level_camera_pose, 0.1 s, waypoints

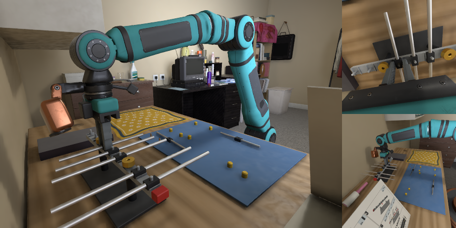R -176 195 432, 0 100 0, 66 0 -75, 21. Base. Camera 303, -1 27 96, 100 3 0
R456549358500600500566500425021 B500500500

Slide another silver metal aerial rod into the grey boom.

R456549358500600500566500424026
